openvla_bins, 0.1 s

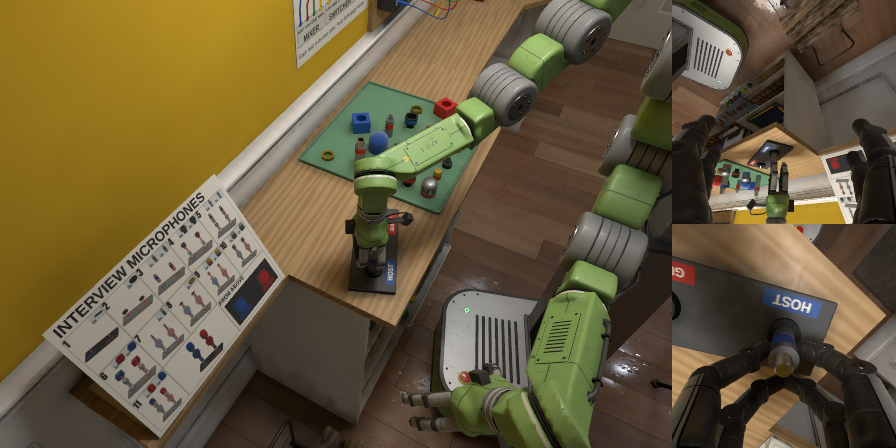R 70 78 1090, -1 65 76, 18 75 -64, 18, tips 18 -17 146, 18 17 146, -18 4 146, -18 -6 146. L 190 275 773, -18 21 96, -94 26 -23, 126, tips 18 74 147, 18 -74 147, -18 -74 147, -18 74 147. Base. Camera 946, 0 -65 -76

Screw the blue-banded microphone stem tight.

129 128 128 128 135 136 8 128 128 128 128 128 128 128 128 128 128 128 128 128 128 128 128 128 128 255 128 128 128 128 128 128 128 128 128 128 128 128 128 128 128
